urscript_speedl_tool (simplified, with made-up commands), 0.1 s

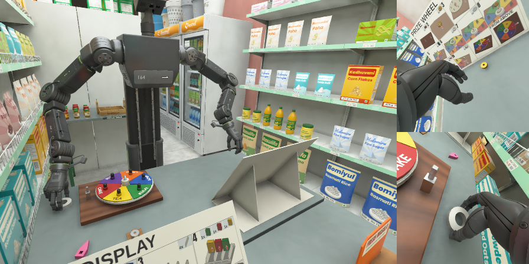R -507 524 653, 0 100 0, 18 0 -98, 60, tips 13 2 105, 20 74 105, 5 74 105, -8 33 55, -18 32 50. L 194 418 954, 0 100 0, -71 0 70, 31, tips 13 -17 105, 20 -61 106, 6 -61 106, -9 -34 56, -18 -33 50. Base. Camera 540, 1 32 95, 100 -3 0

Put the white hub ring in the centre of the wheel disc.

right: speedl(in_tool([0.000, 0.000, 0.000, 0.00, 0.00, 0.00]), a=5)
right: rq_move(87)
right: set_thumb([0.000, 0.010, 0.000])
right: set_index([0.000, -0.026, 0.000])
right: set_middle([0.000, -0.016, 0.000])
right: set_ring([0.000, 0.000, 0.000])
right: set_little([0.000, 0.000, 0.000])
left: speedl(in_tool([0.000, 0.000, 0.000, 0.00, 0.00, 0.00]), a=5)
left: rq_move(157)
left: set_thumb([0.000, 0.000, 0.000])
left: set_index([0.000, 0.000, 0.000])
left: set_middle([0.000, 0.000, 0.000])
left: set_ring([0.000, 0.000, 0.000])
left: set_little([0.000, 0.000, 0.000])
set_base([0.000, 0.000, 0.00])
